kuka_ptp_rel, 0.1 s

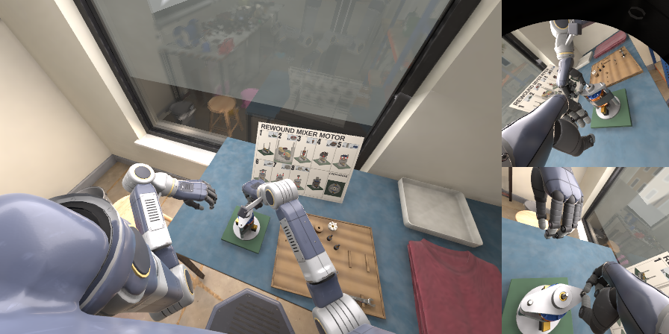R joints -35 23 -7 81 10 -68 -11, 430 143 133, 0 0 -100, 59 81 0, 0, tips 15 37 106, 19 56 108, 7 45 63, -10 43 56, -22 42 51. L joints 48 8 -2 99 52 -114 -89, 350 286 154, 10 -18 -98, -46 87 -21, 19, tips 15 -30 125, 21 -64 125, 4 -65 126, -12 -65 122, -28 -67 109. Torso joints 708. Base. Camera 106 27 764, 60 22 -77, 34 -94 0

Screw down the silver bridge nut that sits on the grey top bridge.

R: PTP_REL {A1 -0.82, A2 -0.21, A3 0.09, A4 0.29, A5 -2.31, A6 0.05, A7 3.85}
